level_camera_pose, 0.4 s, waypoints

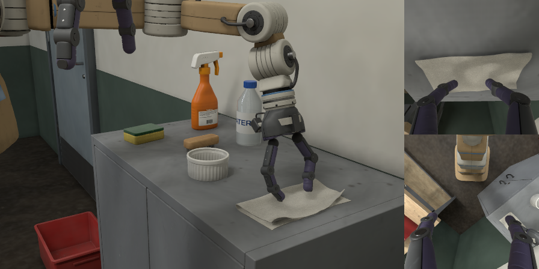R -108 41 473, 0 100 0, 23 0 97, 126, tips 0 -74 146, 0 74 147. L 165 318 724, 17 95 -26, 83 0 56, 52, tips 0 35 146, 0 -34 147. Camera 349, 0 28 96, 100 0 0
R473510368500600500523500597126t500500500i500500500 L541579431517595474583500556052t500500500i500500500

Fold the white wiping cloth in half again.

L541584431517595474584500555052
